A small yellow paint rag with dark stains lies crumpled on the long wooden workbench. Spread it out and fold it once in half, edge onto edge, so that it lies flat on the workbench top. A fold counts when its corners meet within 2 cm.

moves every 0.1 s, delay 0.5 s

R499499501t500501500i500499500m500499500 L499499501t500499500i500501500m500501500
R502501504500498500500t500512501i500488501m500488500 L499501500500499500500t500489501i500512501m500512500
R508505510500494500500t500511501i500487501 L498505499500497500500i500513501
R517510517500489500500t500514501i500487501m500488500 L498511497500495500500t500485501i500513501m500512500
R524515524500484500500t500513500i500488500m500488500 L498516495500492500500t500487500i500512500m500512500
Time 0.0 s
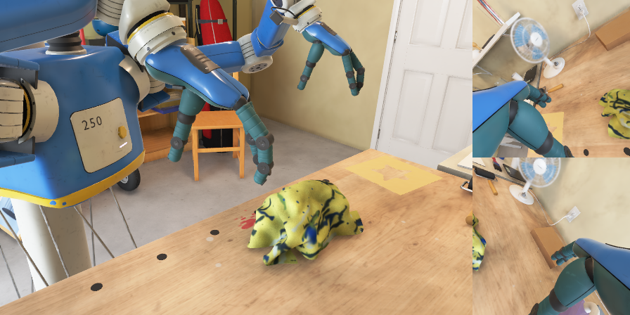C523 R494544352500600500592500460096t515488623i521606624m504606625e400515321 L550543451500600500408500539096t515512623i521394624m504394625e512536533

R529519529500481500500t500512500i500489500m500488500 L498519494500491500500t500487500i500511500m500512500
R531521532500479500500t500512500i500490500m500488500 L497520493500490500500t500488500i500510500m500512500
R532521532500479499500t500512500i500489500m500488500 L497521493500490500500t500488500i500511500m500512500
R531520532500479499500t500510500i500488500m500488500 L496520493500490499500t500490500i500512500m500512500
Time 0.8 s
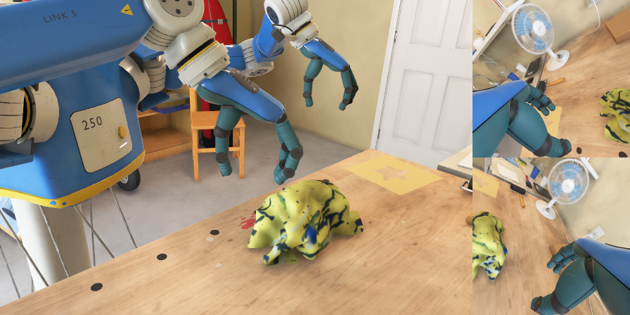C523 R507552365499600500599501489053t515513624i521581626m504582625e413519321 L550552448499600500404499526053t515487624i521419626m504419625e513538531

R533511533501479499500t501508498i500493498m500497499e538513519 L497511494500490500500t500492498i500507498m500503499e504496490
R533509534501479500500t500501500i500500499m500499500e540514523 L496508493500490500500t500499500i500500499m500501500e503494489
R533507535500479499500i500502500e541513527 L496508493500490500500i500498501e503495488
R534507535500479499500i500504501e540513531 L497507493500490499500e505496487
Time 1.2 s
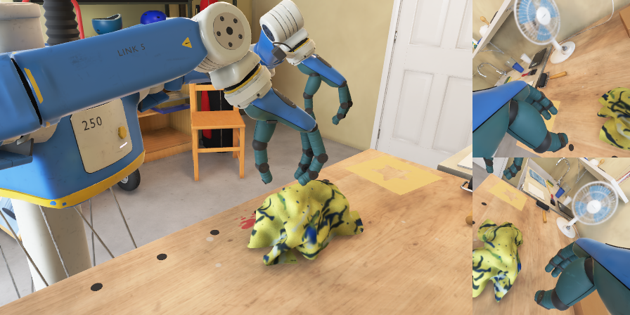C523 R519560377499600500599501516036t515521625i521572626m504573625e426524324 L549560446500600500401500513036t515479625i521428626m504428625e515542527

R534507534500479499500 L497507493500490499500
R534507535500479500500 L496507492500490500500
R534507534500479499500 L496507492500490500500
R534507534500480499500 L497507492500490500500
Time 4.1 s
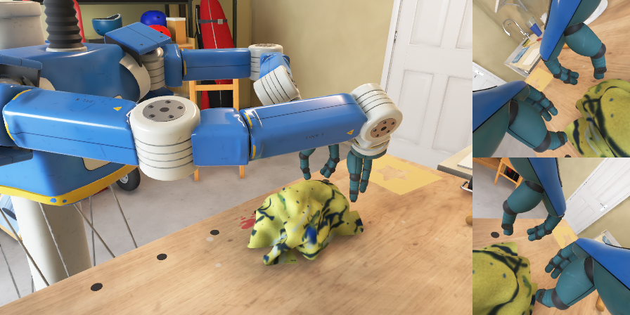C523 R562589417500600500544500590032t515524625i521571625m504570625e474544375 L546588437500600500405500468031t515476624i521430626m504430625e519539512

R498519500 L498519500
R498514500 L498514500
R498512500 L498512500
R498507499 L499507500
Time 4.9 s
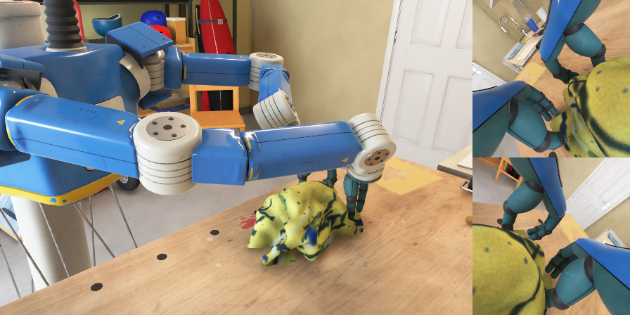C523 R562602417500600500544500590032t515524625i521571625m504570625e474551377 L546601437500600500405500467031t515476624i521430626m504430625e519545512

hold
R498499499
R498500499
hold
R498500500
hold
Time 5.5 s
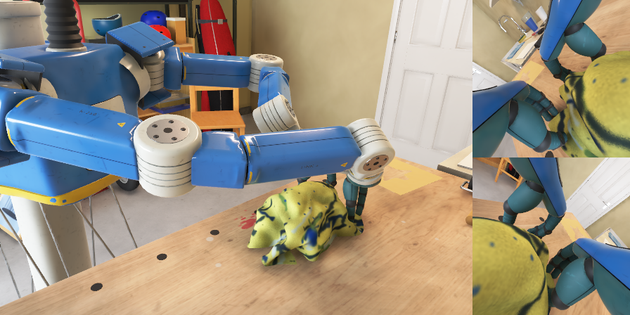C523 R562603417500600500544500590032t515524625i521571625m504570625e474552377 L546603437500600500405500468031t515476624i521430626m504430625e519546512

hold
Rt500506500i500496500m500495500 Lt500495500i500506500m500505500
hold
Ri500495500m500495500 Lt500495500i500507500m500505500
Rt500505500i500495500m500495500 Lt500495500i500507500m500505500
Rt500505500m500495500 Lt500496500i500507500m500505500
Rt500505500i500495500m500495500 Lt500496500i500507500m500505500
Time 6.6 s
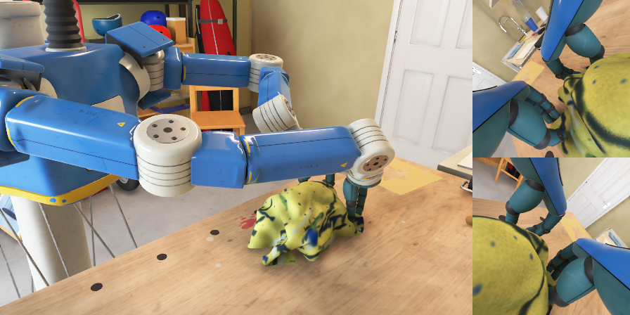C523 R561603417500600500544500590021t515529625i521565625m504564625e474552377 L546603437500600500405500468019t515471624i521438626m504436625e519546512

Rt500506500i500495500m500495500 Lt499495500i500505499m500506500
Rt500506500i500494500m500495500 Lt499495500i500504499m500506500
Rt500507500i500494500m500494500 Lt500494500m500506500
Rt500507499i500494499m500494500 Lt500493499
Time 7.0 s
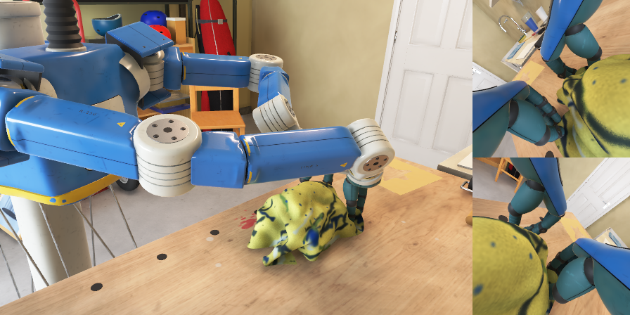C523 R561603417500600500544500590010t515534625i521559625m504558625e474552377 L545603437500600500405500468006t516465625i521446625m504442626e519546512

Rt501509497i499494498m500497498 Lt500493499m500503499
Rt502524491i498484493m501490495 Lt501493497i499505498m500503498
Rt504536485i497477489m501487493 Lt502483493i498511495m500506496
Rt504540482i497474488m501486493 Lt503472487i497519491m501509494
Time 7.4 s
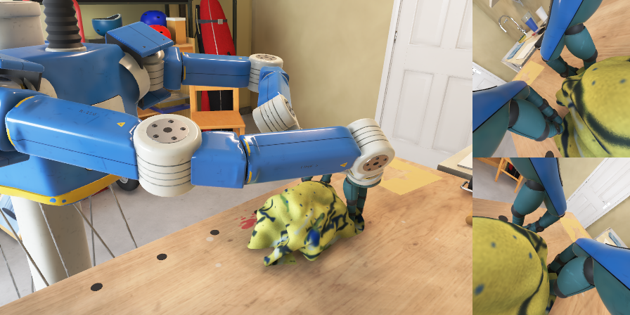C523 R561603417500600500544500590000t515539625i521554626m504552626e474552377 L545603437500600500405500468000t515461625i521450625m504449626e519546512

Lt505466483i497523489m501511494
hold
hold
hold
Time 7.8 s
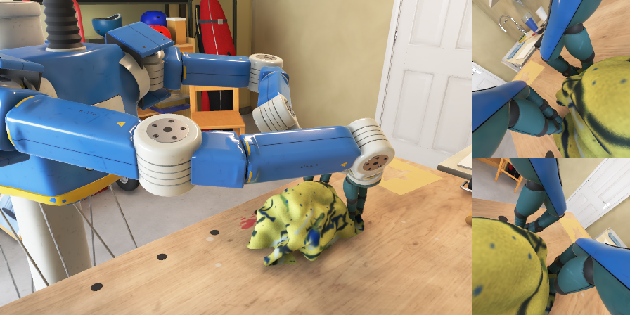C523 R562603417500600500544500590000t515540626i521552626m504550626e474552377 L545603437500600500405500468000t515459626i522450626m504452626e519546512

Lm500510494
hold
hold
hold
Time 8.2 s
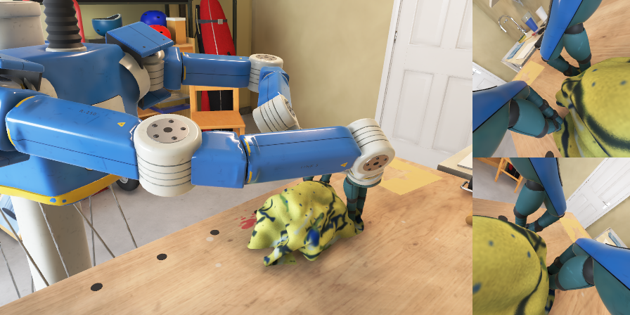C523 R562603417500600500544500590000t515541626i522550626m504549626e474552377 L546603437500600500405500468000t514456624i522451625m506454625e519546512

Lt506470484
hold
hold
hold
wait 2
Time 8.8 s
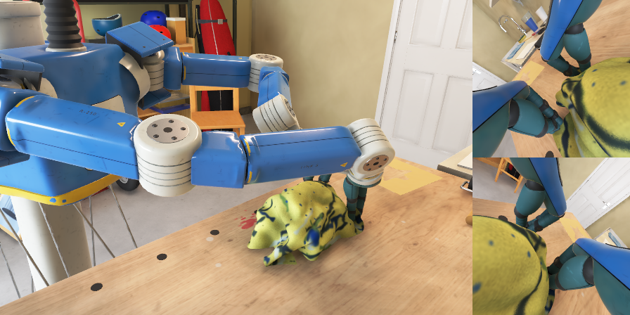C523 R562603417500600500544500590000t515541626i522550626m504549626e474552377 L546603437500600500405500468000t513455624i522452625m503454625e519546512

hold
hold
hold
hold
hold
hold
hold
hold
hold
hold
hold
hold
hold
hold
hold
hold
hold
hold
hold
hold
hold
hold
L499500500
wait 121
L499491499
L498485499500501500500t505478489i498513494m502505496
L495480498500502500500t503500498i499497499m501490500
L492482496500504500500t502517501i501482501m500481501e501488499
Re501499502 L490485495500505500500t502519501i501483500m500482501e500490499
L489490495500505500500t501519502i501486501m501484501
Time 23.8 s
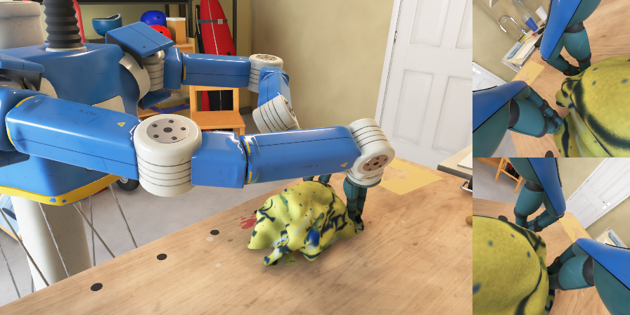C523 R562603417500600500544500590000t515541626i522550626m504549626e474552377 L546603437500600500405500468000t513455624i522452625m503454625e519547512

L492494496t500511500i500492500m501491500
Lt500505500
hold
hold
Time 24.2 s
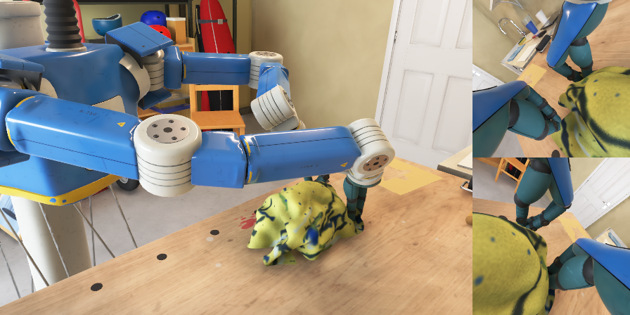C523 R562603417500600500544500590000t515541626i522550626m504549626e474552377 L544598436500600500405500470000t514458623i520446625m503446624e519544512

hold
L500500502500497500500
L500501504500494501500
L500503505500491501500
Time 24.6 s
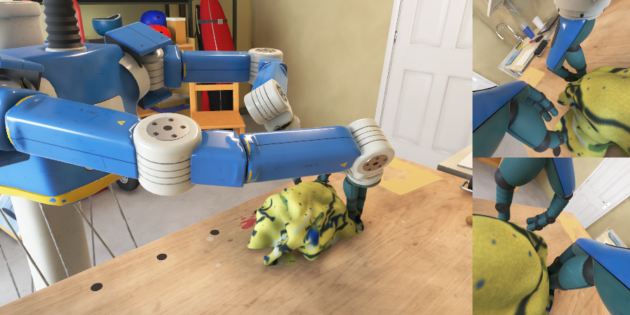C523 R561603417500600500544500590000t515542626i522550626m504548626e474551377 L541595435500600500403500474030t515476624i521431626m504430625e519542512

L500503505499490502500
L500505506499489502500e501497496
L500506506499489502500e500493497
L500510504500492501500e501495496
L500512502
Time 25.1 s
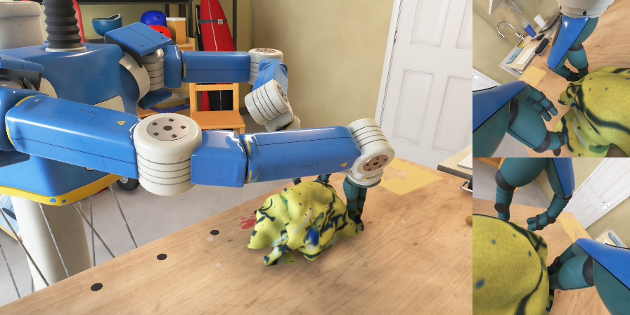C523 R562603417500600500544500590000t515542626i522550626m504548626e474551377 L542596435500600500404500471032t515477625i521430626m504430625e519542512

L499516500
L500512499
L499509500
L499503500
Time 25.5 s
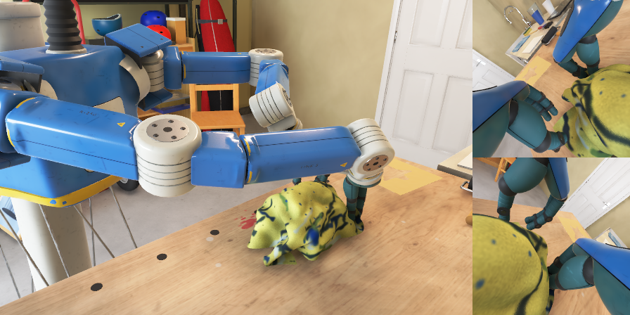C523 R561603417500600500544500590000t515542626i522550626m504548626e474552377 L542598438497600499409497458032t515477625i521430626m504430625e519542511

Li500499500
hold
hold
Lt500494500i500505500m500505500
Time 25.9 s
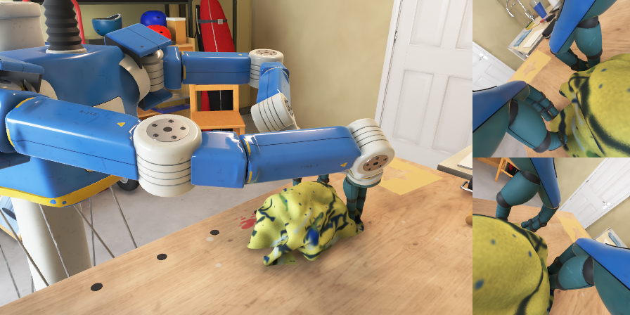C523 R562603417500600500544500590000t516542626i522550626m505548626e474552377 L542603438497600499411496455032t515477625i521430626m504430625e519543510

hold
Lt500494500m500505500
Lt500495500i500506500m500505500
Lt500495500i500506500m500505500
Lt500495500i500507500m500505500
Lt500495500i500508499m500505500
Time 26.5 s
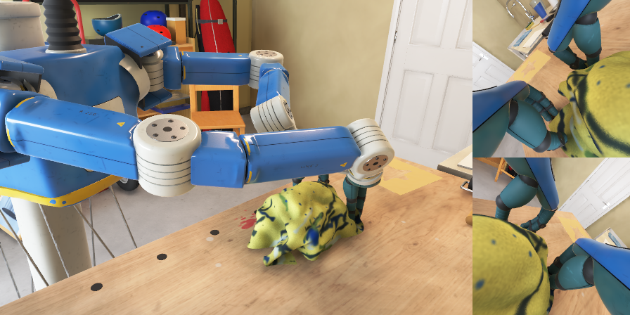C523 R561603417500600500544500590000t516542626i522550626m505548626e474552377 L542603438497600499411497455030t515476625i521431625m504431625e519544510

Lt500495500i500508499m500505500
Lt500495500i500507500m500505500
Lt500495500i500506500m500505500
Lt500494500i500506500m500505500
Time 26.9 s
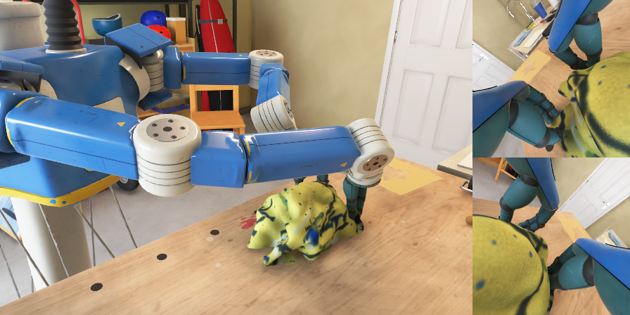C523 R561603417500600500544500590000t516542626i522550626m505548626e474552377 L542603438497600499411497455018t515469625i521435626m504437625e519544510

Lt500494500i500507499m500506500
Lt500493499i500507498m500506499
Lm500506499
Lt501493497i499506498m500502499
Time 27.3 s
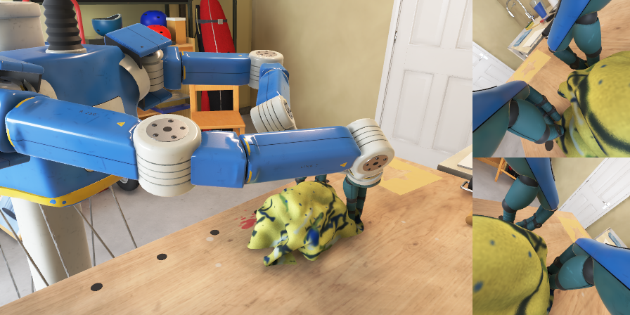C523 R561603417500600500544500590000t516542626i522550626m505548626e474552377 L542603438497600499411497455005t515464625i521443626m504443626e519544510

Lt502481492i498514495m501505497
Lt504470485i497522490m501509494
Lt504468483i496523488m501510494
hold
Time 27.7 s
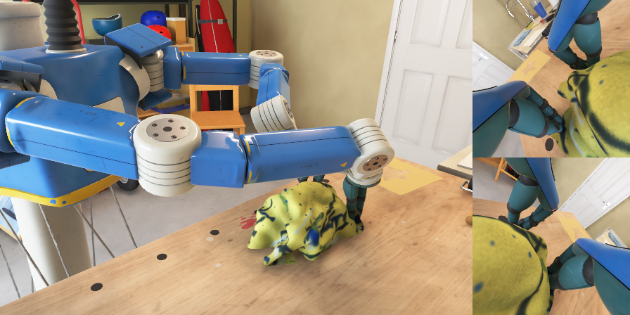C523 R561603417500600500544500590000t516542626i522550626m505548626e474552377 L542603438497600499411497455000t515458625i522449626m504450626e519544510

hold
hold
Lt506472485
hold
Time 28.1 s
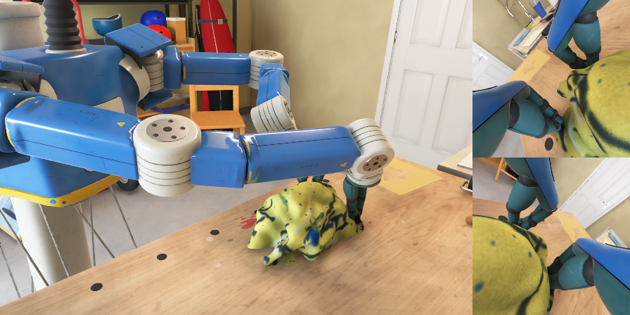C523 R561603417500600500544500590000t516542626i522550626m505548626e474552377 L542604438497600499411497455000t514455624i523451625m504452624e519544510

L499496500t505476488i497517491m501506496
L499488500t503495496i499500499m500493500
L499482499500501500500t502518501i499484500m499481501
L499480498500503499500t502522502i500478500m500478501
L498484498500506499500t501523502i500481500
L498489498500507499500t500514501m501491500
L497493498501508499500
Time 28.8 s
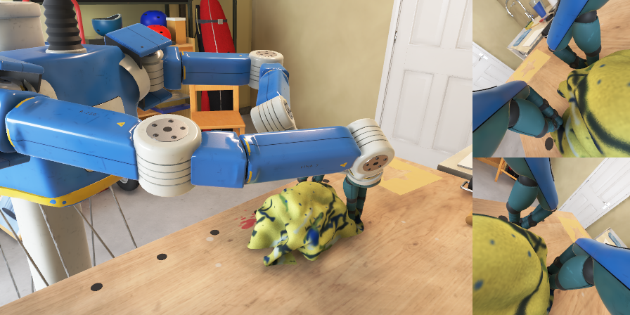C523 R561603417500600500544500590000t516542626i522550626m505548626e474552377 L542603438497600499411496455000t514453623i522451625m504452624e519544510

L497495498501508499500
L497495498501508499500
L498495498500508499500
L498495498500508499500
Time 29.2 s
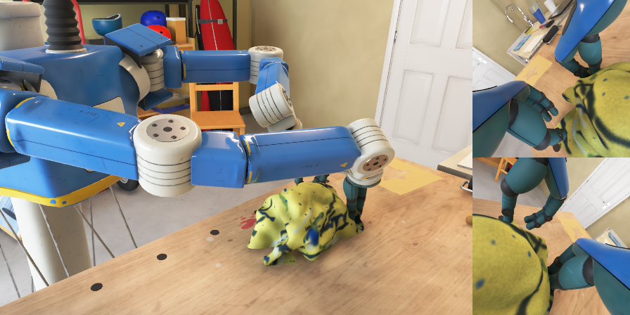C523 R561603417500600500544500590000t515542626i522550626m505548626e474552377 L542597438498600499409497460029t515474624i522430626m504430625e519541511

L498495498500508499500
L498496498500506499500
hold
hold
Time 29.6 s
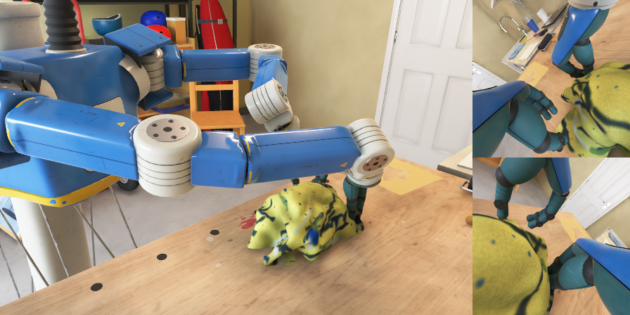C523 R561603417500600500544500590000t515542626i522550626m505548626e474552377 L541596437499600500405499469035t515478625i522428626m505428625e519540513

hold
L495506498t500504500i499496500m500496500
L492514496
L492519496e502507493
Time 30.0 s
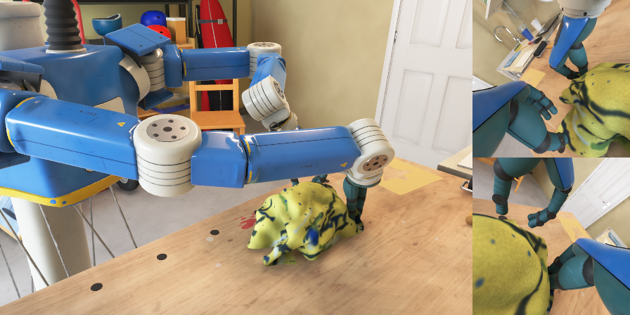C523 R561603417500600500544500590000t515542626i522550626m505548626e474552377 L540594437500600500402500478035t515478625i522428626m505428625e519539515

L496518497i500499500e501506495
Re500500503 L498515499e501507497
L498514500
L499508500
hold
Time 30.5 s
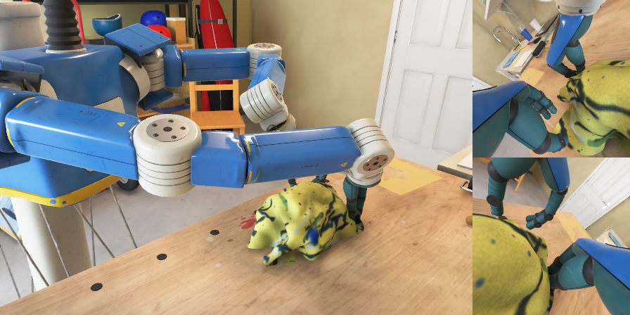C523 R561603417500600500544500590000t515542626i522550626m505548626e474552377 L539596436500600500402500478041t515481625i521425626m504425625e519540514

hold
hold
Lt500495500i500505500m500504500
hold
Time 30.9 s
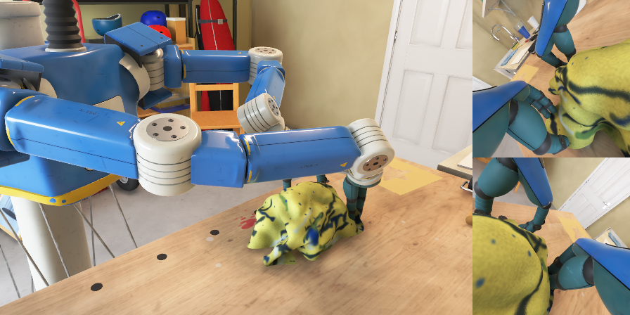C523 R561603417500600500544500590000t515542626i522550626m505548626e474552377 L538603436500600500402500478043t515482624i521424626m504424625e519542513

Lt500495500i500505500m500504500
Lt500495500i500506500m500504500
Lt500495500i500506500m500504500
Lt500495500i500506500m500504500
Lt500495500i500506500m500504500
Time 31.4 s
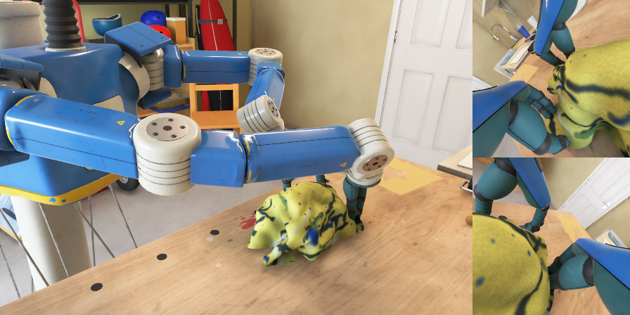C523 R561603417500600500544500590000t515542626i522550626m505548626e474552377 L538603436500600500402500478040t515481624i521426626m505426625e519543513

Lt500495500i500506500m500504501
Lt500494500i500506500m500504501
Lt500494500i500506500m500505500
Lt500494500i500507500m500506500
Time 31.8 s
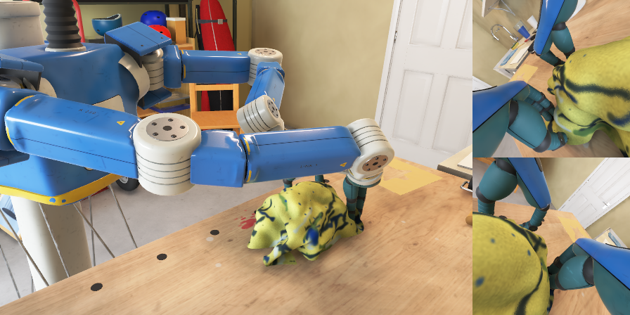C523 R561603417500600500544500590000t515542626i522550626m505548626e474552377 L538603435500600500402500478030t515476625i521432626m505431625e519543513

Lt500494500i500507500m500506500
Lt500494500i500507500m500506500
Lt500494499i500507499m499506499
Lt500494499i500508498m499506499
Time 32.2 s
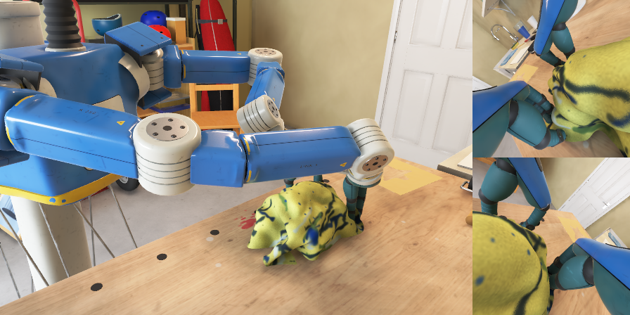C523 R561603417500600500544500590000t515542626i522550626m505548626e474552377 L538603435500600500402500478019t515471625i521439626m505436626e519543513

Lt500494500m500505500
Lt500498500m500505500
Lt500500499i500502500m500505500
Lm500506499
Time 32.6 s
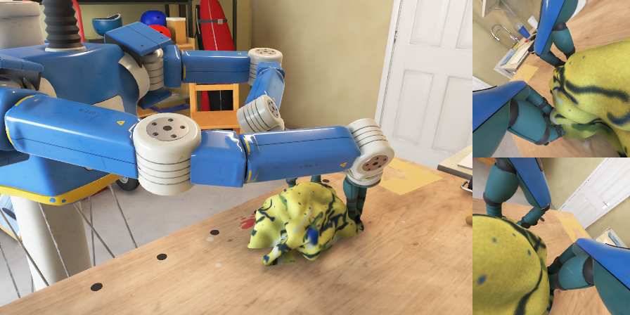C523 R561603417500600500544500590000t515542626i522550626m505548626e474552377 L538603435500600500402500478006t515465625i521446627m505443626e519543513

Lt502485496i499509497m501503498
Lt503472490i498516493m501505496
Lt505463483i497522489m501508494
hold
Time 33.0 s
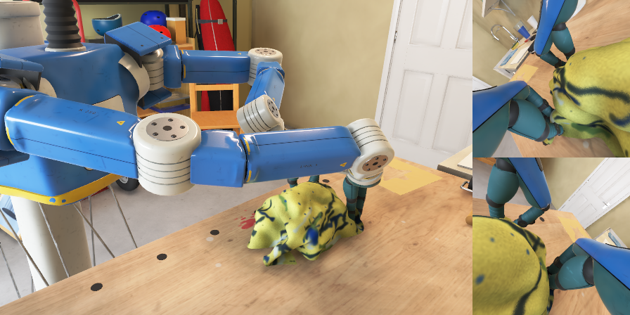C523 R561603417500600500544500590000t515542626i522550626m505548626e474552377 L538603435500600500402500478000t515463625i521449626m504448626e519543513

hold
R497489498500502500500 L498490501500501500500
R494477497500505500500 L497478503500503500500
R491462494500508500500 L495462505500506500500
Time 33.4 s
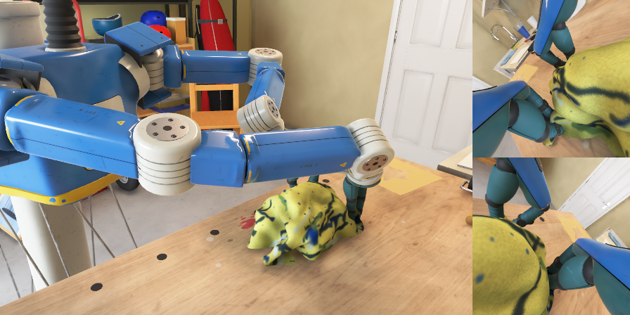C523 R561603417500600500544500590000t515542626i522550626m505548626e474552377 L538603435500600500402500478000t515462625i521450626m504451624e519543513

R488452494500511500500 L492452507501508500500
R485447492500514499500 L490447509500510500500e493469518
R482449492500516500500 L490449511500511500500
R479457490501518500500e484475465 L491456512500513500500
R477464489501520500500 L492463512501514500500
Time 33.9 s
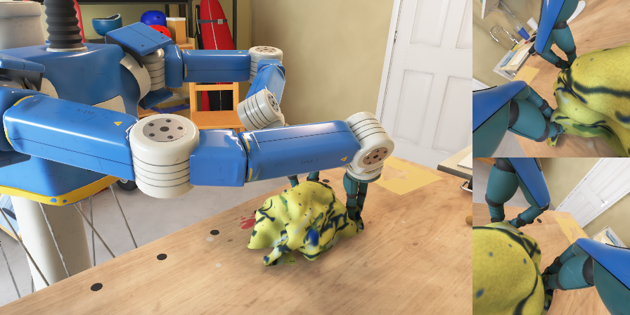C523 R561599416500600500548500588000t515542626i522550626m505548626e473551374 L538599436500600500402500480000t515462625i521450626m505451624e519541514

R475469488501521500500 L493469512500514500500
R474472489500521500500 L493472513500514500500
R474473490500521501500 L493473513500514500500
R474473490500521501500 L494473513500515500500
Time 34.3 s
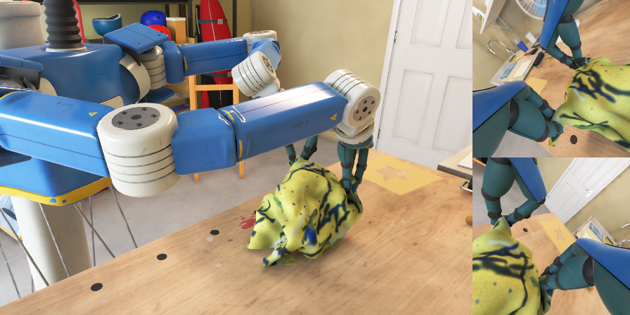C523 R555581414500600499563500578000t516542626i522550626m505547626e469543361 L535581440500600500400500493000t515462625i521450626m505451624e516531521

R473472491500521500500 L495473511500515500500
R472472492500521500500 L496472510500515500500
R470473494500521500500 L497472507500514500500
R469473494501521501500e483475491 L499473506500514500500
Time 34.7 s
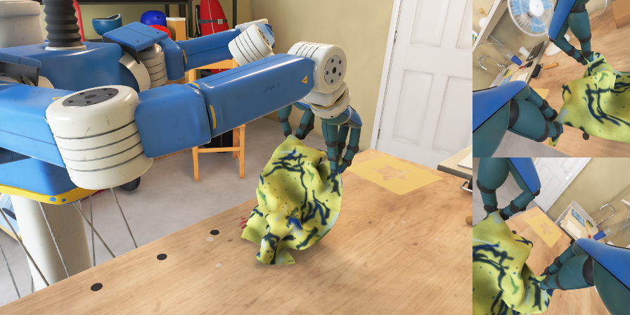C523 R547570410501600500581500559000t516542626i522550626m505547626e461534349 L533570445500600500401500512000t515462625i521450626m505451624e512524531

R468473496501521500500 L500473506500514500500
R468473497500521500500 L501473506500515500500
R467472498500521500500 L500472505500515500500
R467472499500521501500 L500473503500514501500
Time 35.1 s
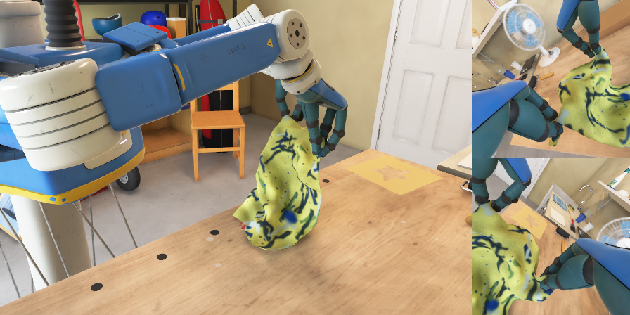C523 R537560407501600500594500534000t516542626i522550626m505547626e454525342 L531560449500600500405500531000t515462625i521450626m505451624e506520540

R467472500500522501500 L500473501500514500500
R468473503500521501500 L500473498500515500500
R469473506500521500500 L500473496500515500500
R469473508500521500500 L499473494500514500500
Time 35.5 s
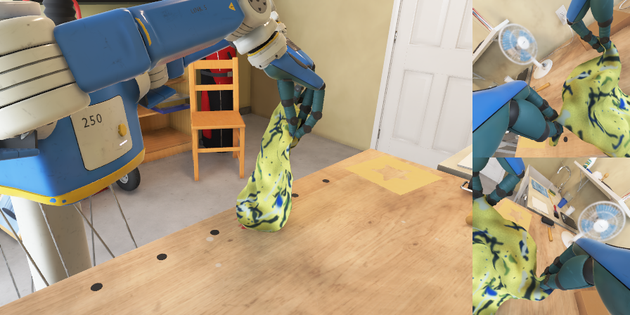C523 R525550405501600500600499508000t516542626i522550626m505547626e448516339 L532550451500600500412500548000t515462625i521450626m505451624e501518545

R469473510500521501500e498472517 L499473493500514500500e505494491
R468473510499521501500e497470519 L499474492500514500500
R469474510499520501500e491464521 L499473491500514500500
R471475510499519500500e486462522 L498475491500513500500
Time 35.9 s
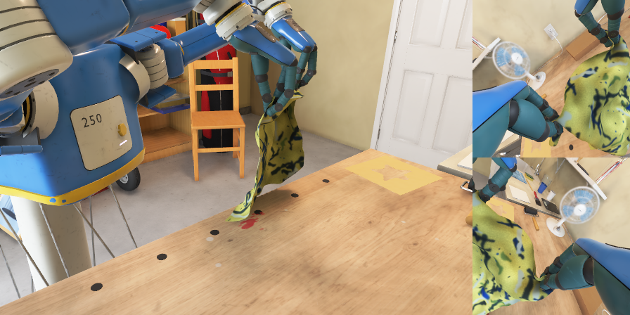C523 R513540406500600500598500480000t516542626i522550626m505547626e444507340 L532540452500600500423500564000t515462625i521450626m505452624e500516547

R477480507500515500500e485467519 L498479493500511500500
R483485505500511500500e488477514 L498486495500508500500
R490492502e494488507 L499492497
hold
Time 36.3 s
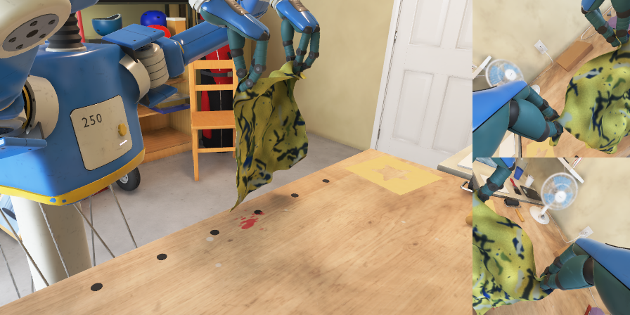C523 R502531410500600500589500455000t516542626i522550626m505547626e443497346 L532531449500600500436500577000t516462625i521450626m505452624e501514544

R499499499500501500500
R499499499
hold
hold
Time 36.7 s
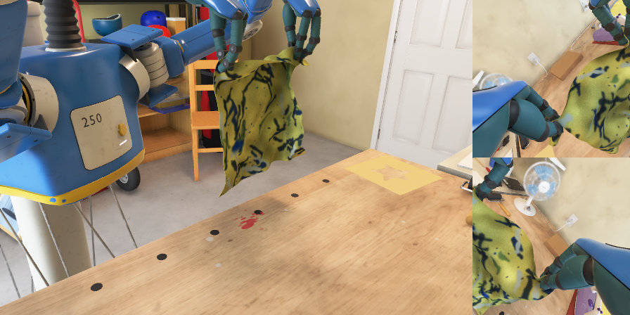C523 R495524413500600500579500439000t515542626i522550626m505547626e438485353 L532524447500600500447500585000t516462625i521450626m505452624e503513540

hold
hold
hold
hold
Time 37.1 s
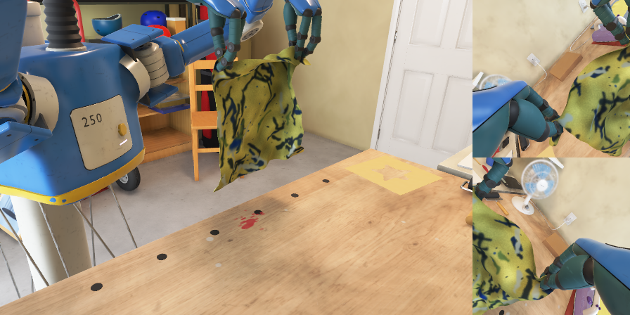C523 R494524413500600500578500438000t516542626i522550626m505547626e437484354 L532524447500600500447500585000t516462625i521450626m505452624e504513539

hold
hold
hold
hold
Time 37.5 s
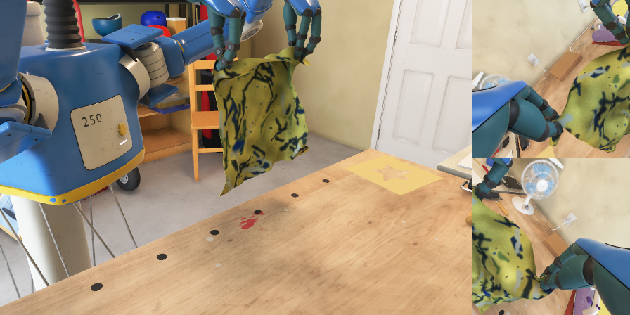C523 R494524413500600500579500438000t516542626i522550626m505547626e437483354 L532524447500600500447500585000t516462625i521450626m505452624e504513539

hold
hold
hold
hold
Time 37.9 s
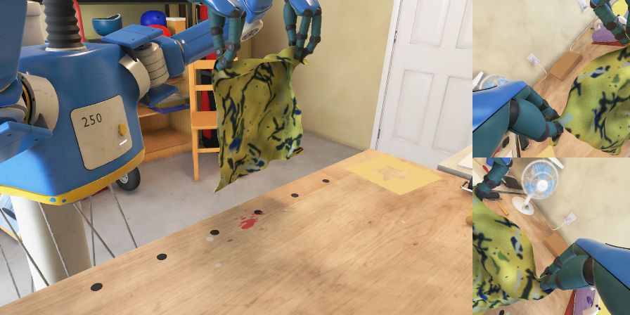C523 R494524413500600500579500438000t516542626i522550626m505547626e437483354 L532524447500600500447500585000t516462625i521450626m505452624e504513539

hold
hold
hold
hold
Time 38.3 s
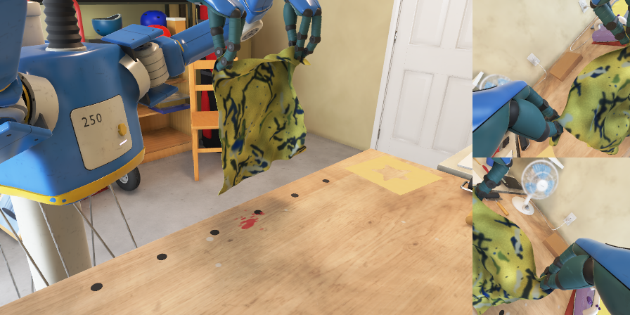C523 R494524413500600500579500438000t516542626i522550626m505547626e437483354 L532524447500600500447500585000t516462625i521450626m505452624e504513539

hold
hold
hold
hold
